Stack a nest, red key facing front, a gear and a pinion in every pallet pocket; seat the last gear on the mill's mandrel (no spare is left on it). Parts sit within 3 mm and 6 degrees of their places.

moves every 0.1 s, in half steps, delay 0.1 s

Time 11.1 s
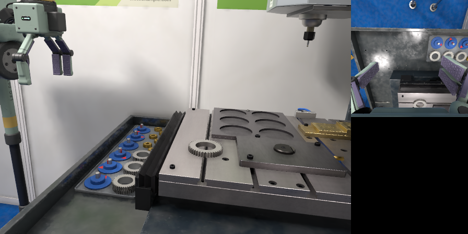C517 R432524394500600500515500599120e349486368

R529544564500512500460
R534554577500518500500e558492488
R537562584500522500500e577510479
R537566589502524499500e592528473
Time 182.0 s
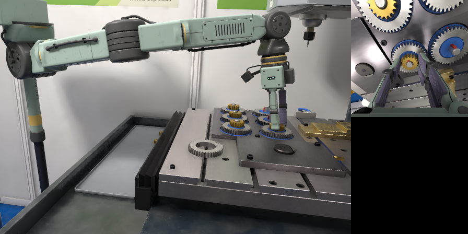C517 R571551422517598490549500587038e473503414

hold
hold
R500502500
hold
hold
R499502498500500500514
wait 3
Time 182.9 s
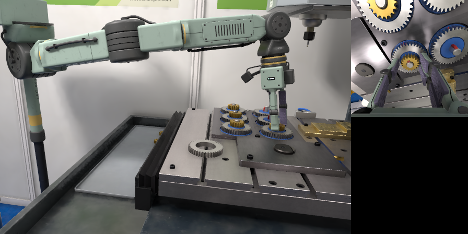C517 R571552422517598490549500587051e473504414

hold
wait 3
R497478503
R490458513
R465456537
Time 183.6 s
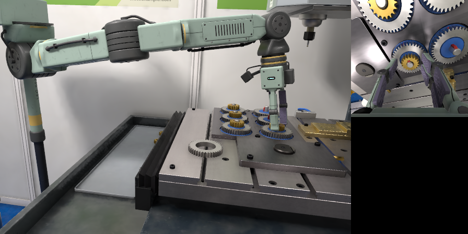C517 R571550422516598490549500587052e472503414

R438474562499500498495
R424490576
R418496583499500498500
R420500582
